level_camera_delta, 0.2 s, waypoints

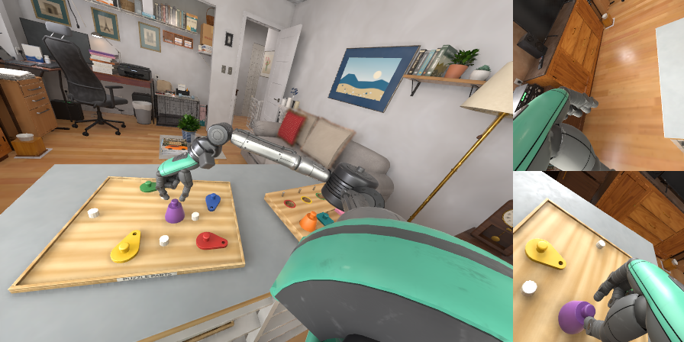R -160 330 378, 0 100 0, -99 0 -12, 13, tips 15 27 124, 15 66 126, 6 43 74, -9 40 66, -22 39 60. L -392 30 -84, 0 100 0, 81 0 -58, 96, tips 15 12 123, 21 -106 124, 4 -106 125, -13 -107 122, -28 -104 102. Base. Head -55 20. Camera 416, 10 47 88, 98 -21 0

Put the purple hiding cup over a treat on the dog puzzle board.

R500515501500500500501t501499500i501500500m500500500r500500500l500500500 L500500500500500500500 B500500500
